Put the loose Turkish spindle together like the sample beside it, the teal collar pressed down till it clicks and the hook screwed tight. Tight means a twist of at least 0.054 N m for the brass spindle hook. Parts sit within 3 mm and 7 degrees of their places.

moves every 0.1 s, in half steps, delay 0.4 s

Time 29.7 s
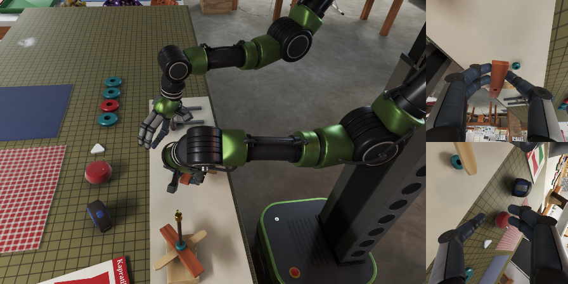C544 R462654406461571442472431434038t500472646i512527647m488527646e560598460 L490660382510593535405499531020t500521645i512484646m488484645e587606367

R517516516525454506500
R517516514525454506500
R519516515525456506500
R518516517525456506500
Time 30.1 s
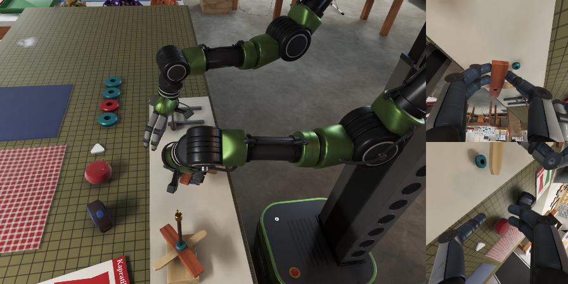C544 R464657409473577443494439421038t500472646i512527647m488527646e559597459 L490660382510593535405499531020t500521645i512484646m488484645e587606367

R518516517525456506500
R520516519526456504500
R520516519528456505500
R522516520528456505500
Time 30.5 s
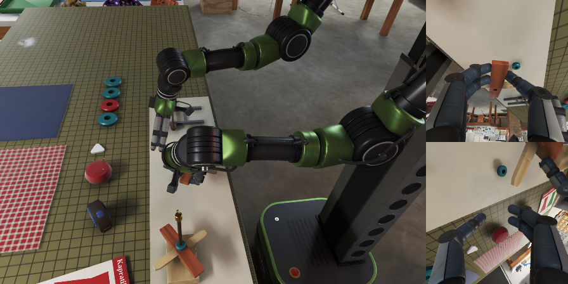C544 R466659411484584448517451415038t500472646i512527647m488527646e558596459 L490660382510593535405499531020t500521645i512484646m488484645e587606367

R522514520528456505500
R520514519528456503500
R518514521528456503500
R515512524528456503500
